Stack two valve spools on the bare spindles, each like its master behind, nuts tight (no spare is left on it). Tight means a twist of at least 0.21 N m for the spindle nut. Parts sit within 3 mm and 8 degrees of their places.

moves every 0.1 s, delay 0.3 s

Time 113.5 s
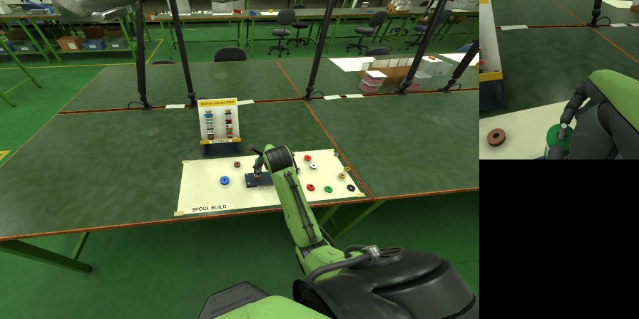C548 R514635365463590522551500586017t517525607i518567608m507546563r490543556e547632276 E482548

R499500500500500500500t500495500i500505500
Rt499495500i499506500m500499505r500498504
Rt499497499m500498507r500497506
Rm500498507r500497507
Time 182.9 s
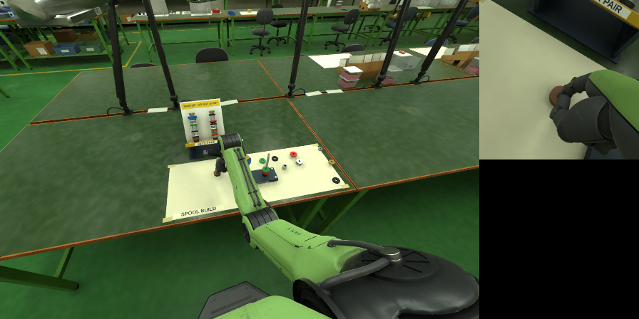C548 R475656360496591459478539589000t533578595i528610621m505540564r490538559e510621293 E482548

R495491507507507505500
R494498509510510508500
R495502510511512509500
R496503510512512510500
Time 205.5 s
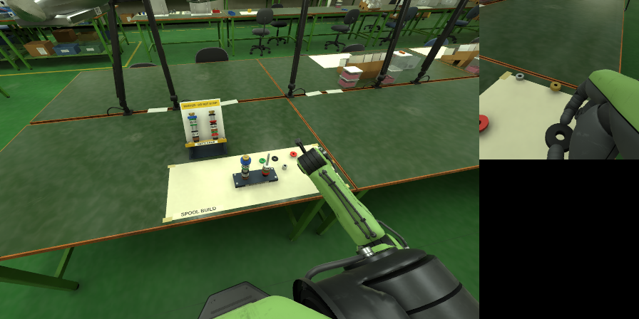C548 R566640365487590542595500530016t517525607i517567608m506544563r490542556e582618274 E482548

R453478502500482500500
R453480502501482500500
R460483502501485500500
R469487502500488500500
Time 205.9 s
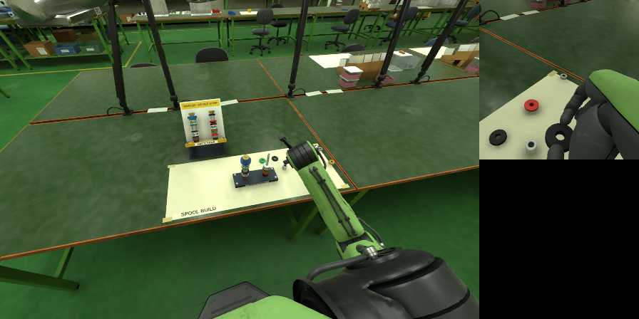C548 R543629366475590536582499558016t517525607i517567608m506545563r490543556e569624279 E482548

R481493501500493500500
R492498500
R498500500500500501500
hold
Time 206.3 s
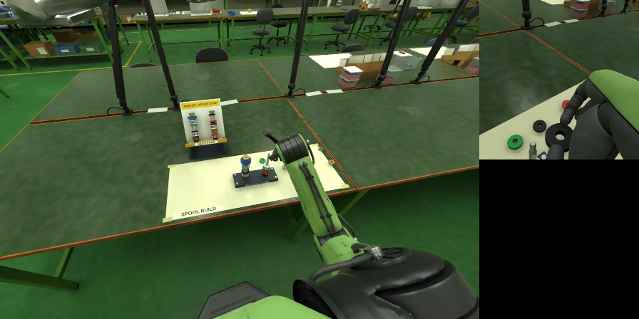C548 R530624367469590531570499571016t517525607i517567608m506545563r490543556e559626283 E482548

hold
R493502505500497500500
R486505510500494500500
R487507510500494500500
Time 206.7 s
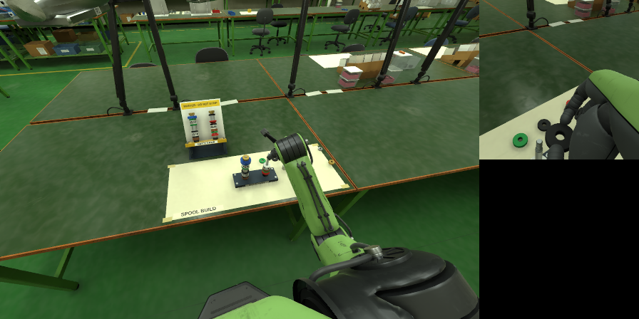C548 R529624367469590531570500572016t517525607i517567608m506545563r490543556e557626283 E482548

R493509506
R497510501500498500500
R499512499
R500514499500499500500
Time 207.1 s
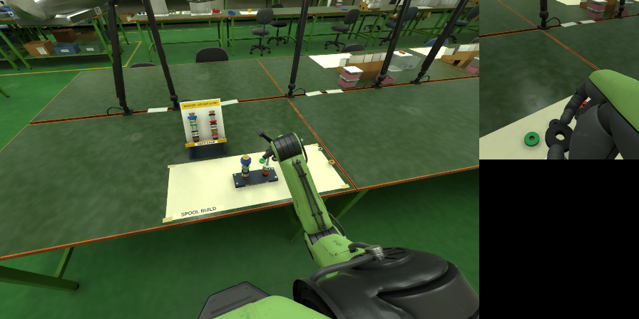C548 R525626370467590529564499576016t517525607i517567608m506545563r490543556e554627284 E482548

R500516500500499500500
R500522500501498500500
R501528499500498500500
R500527500500498500500
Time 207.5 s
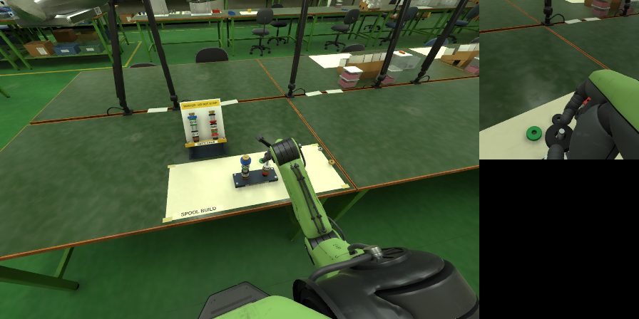C548 R524632370466590528563500578016t517525607i517568608m506545563r490543556e554629280 E482548

R499521500500498500500t500507498i502490496
R499513499t500503499i501496498
R500505499t500499500i500501500
R500503499t500498500i499502500
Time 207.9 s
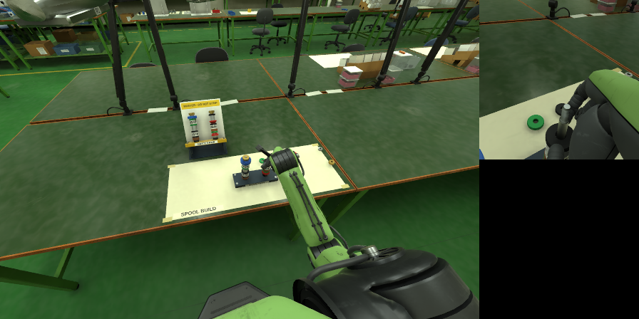C548 R524643370465590527560500580016t517525607i518568608m506545563r490543556e555631275 E482548

Rt500496500i499503500
Rt499495500i499504500
R500500500t499495500i499507500m500499504r500498504
Ri499505499m500499506r500499505
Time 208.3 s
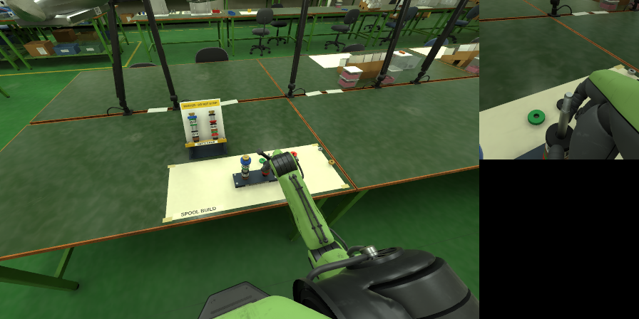C548 R524645370465590527560500580019t517523607i517570608m506545563r490543556e555631274 E482548

Rm500500506r500499506
R503493498500502500500t500499500m500500506r500499506
R509483493500505500500m500500506r500499505
R518482496500508500500r500499504
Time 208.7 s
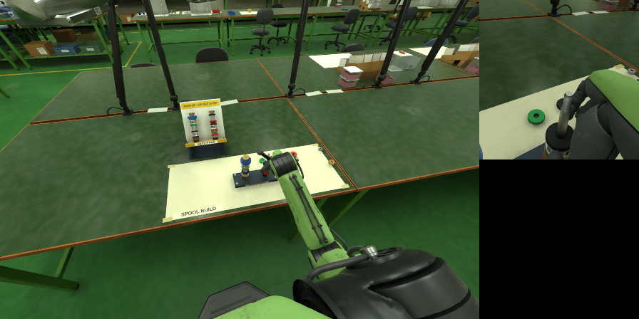C548 R524645370465590527560500580026t516518607i516576608m506544567r490542559e555631274 E482548

R529492507500512500500
R536502519500513500500
R537510528500512499500
R536514533500510500500
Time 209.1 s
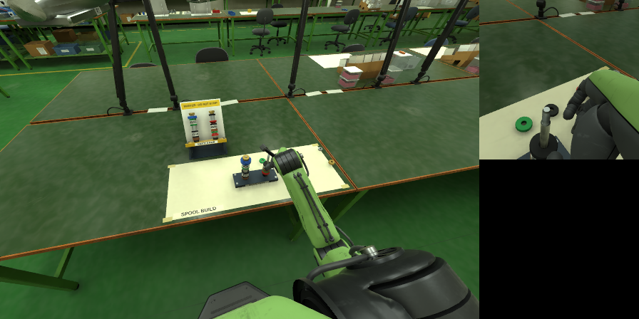C548 R530639369467590530567500574027t516518607i516576608m506544574r490540565e558630275 E482548

R536515535500509500500
R536515535500508500500
R536514534501507500500
R535516532501506500500
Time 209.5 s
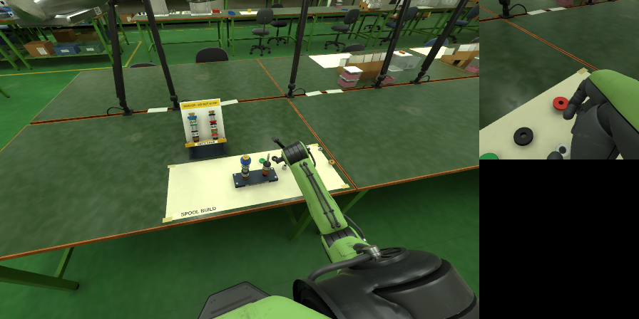C548 R548645384474590535580500560027t516518607i516576608m506544574r490540566e564624284 E482548

R533519530500504499500
R525522522
R515523512501499500500
R507517504
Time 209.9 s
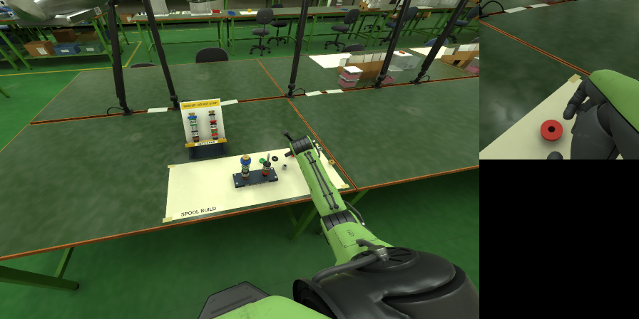C548 R562653398477590537585500553027t516518607i516576608m506544574r490540566e563618293 E482548

R503507500
R501501500
R500500500
hold
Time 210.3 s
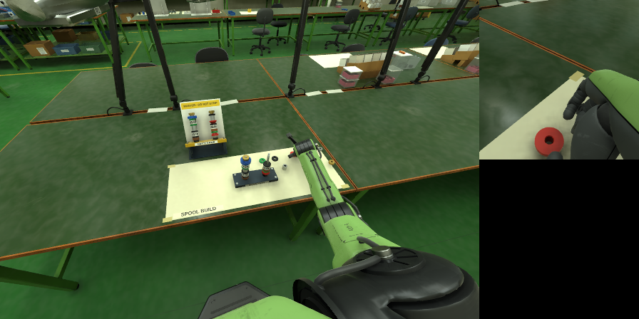C548 R566660401476590537584500554027t516518607i516576608m506544574r490540566e562617295 E482548

R499502501500499500500
R497506505500498500500
R496509507500497500500
R496509506500497500500
R497508504500498500500t501505500i501495500
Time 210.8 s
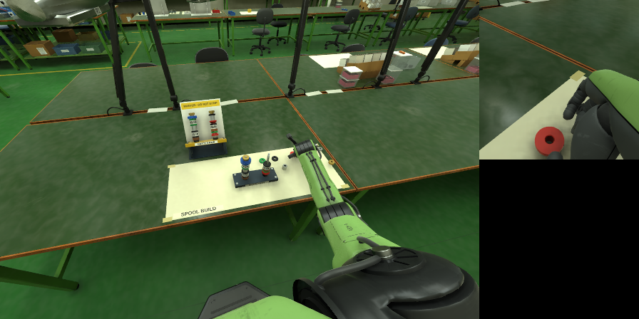C548 R565661403476590537583500555027t516518607i516576608m506544574r490540566e561617296 E482548

R498508502500498500500
R499505501i501495500
Rt500502500i500495500
Ri500495500
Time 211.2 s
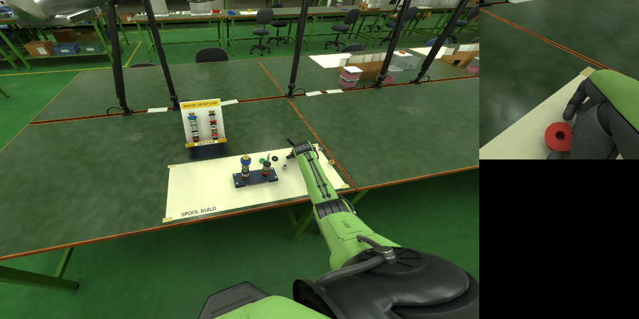C548 R564665404474590536581500558022t517521607i517573608m506544574r490540566e559616298 E482548

R500500500t499498500i500499500
Rt500502499i501497498m500500498r500500498
Rt500507498i501494497m500500497r500500497
R500497500t501508498i501493497m500500497
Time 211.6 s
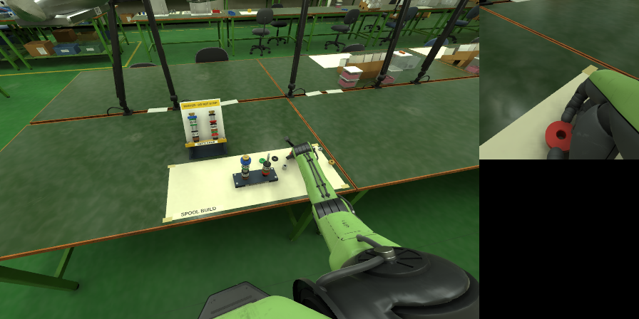C548 R564666404474590536581500558020t517521607i517569608m506544574r490540566e559616298 E482548

R500491500500501500500t501510497i501491497m500500497r500500497
R497482497500502500500m500500497r500500497
R492473491500502500500i501491497m500500497
R485469483m500500497r500500497
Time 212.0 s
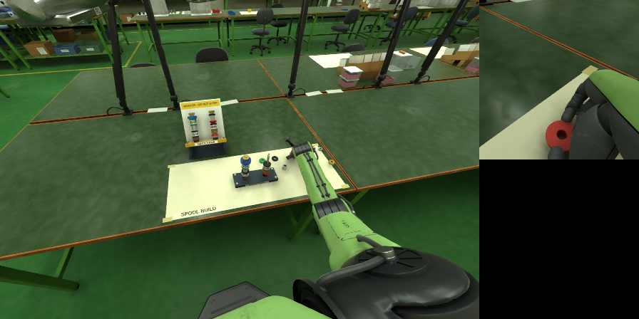C548 R564664405475590536581499558018t517523606i517568607m506544570r490540563e559616298 E482548

R478470475m500500497
R474472470499499500500
R472472469499497500500m500500497r500501498
R471473470500496500500
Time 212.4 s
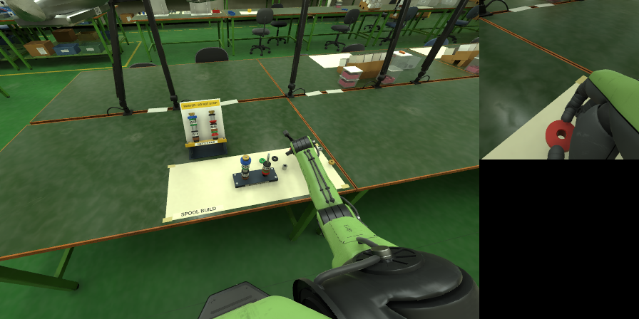C548 R560653399475590537583499556017t517524606i517568607m506544567r490540560e562618294 E482548

R470474471500496500500
R470474471499495500500m500501498r500501498
R470474471499494500500
R471476472499494500500
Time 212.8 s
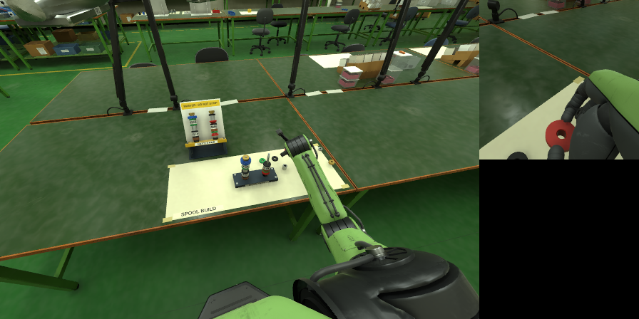C548 R547639384474590536580499560017t517524606i517568607m506544564r490541557e564623286 E482548

R472476472500493500500
R475478475500493500500
R481482481499495500500
R487489488499496500500
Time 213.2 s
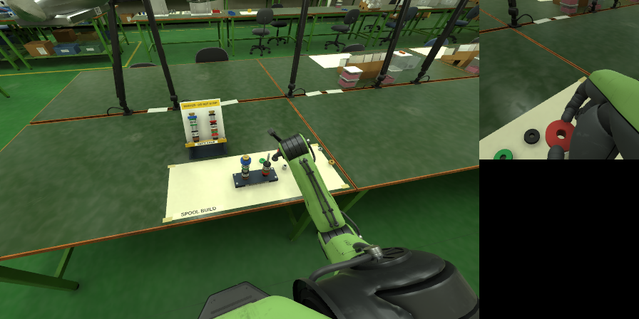C548 R536629373471590534575499566018t517524606i517568607m506545562r490542556e562625283 E482548

R493496495
hold
hold
R491502507500497501500
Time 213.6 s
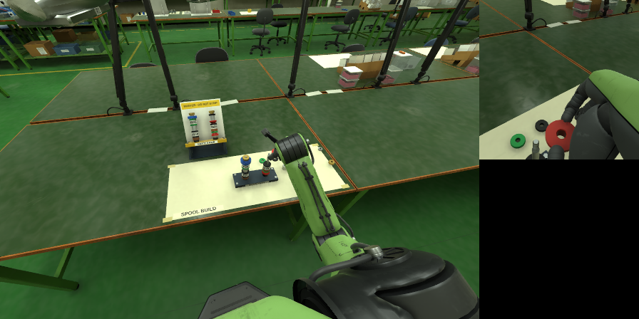C548 R530623366469590531570499571018t517524606i517568607m506545562r490542556e558626283 E482548

R484504512500494501500
R486506511500494500500
R492508507500496500500
R497509503500498500500
